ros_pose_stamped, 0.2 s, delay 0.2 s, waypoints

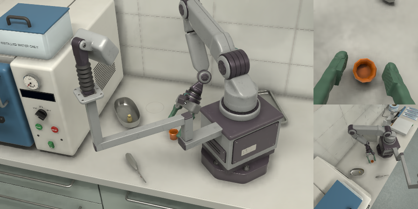R 198 125 38, -15 67 -72, 98 22 0, 55. Camera -782 659 1038, 71 -34 -62, -47 -88 -5
pose: {position: {x: 0.1983, y: 0.1254, z: 0.0378}, orientation: {x: -0.579, y: -0.725, z: -0.232, w: 0.292}}
gripper: {position: 0.0546}

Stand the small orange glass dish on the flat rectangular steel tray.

pose: {position: {x: 0.1991, y: 0.1259, z: 0.0245}, orientation: {x: -0.581, y: -0.724, z: -0.232, w: 0.292}}
